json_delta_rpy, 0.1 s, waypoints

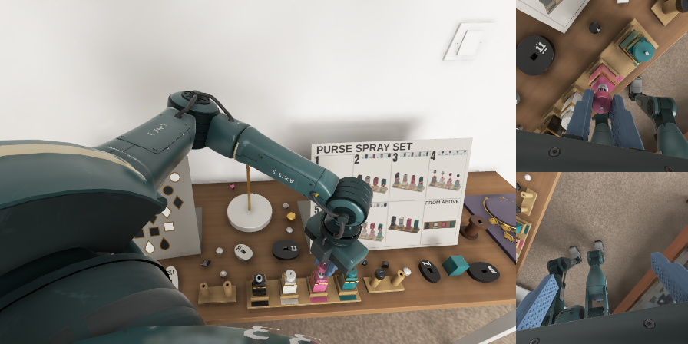R 373 -242 413, 0 0 -100, 0 -100 0, 110. L 382 125 119, 0 1 -100, -25 -97 -1, 21. Base. Head 42 42. Camera 91 56 625, 55 50 -67, 67 -74 0

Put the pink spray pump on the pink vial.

{"right": {"position": {"x": 0.0, "y": 0.1, "z": -0.5}}, "left": {"position": {"x": -0.6, "y": -0.5, "z": -28.2}, "rotation": {"roll": -0.2, "pitch": -0.6, "yaw": -0.5}, "grip": 0.00}, "base": {"forward": 0.5, "left": -0.4, "turn_left": 0.0}, "head": {"pan": -1.0, "tilt": 0.0}}
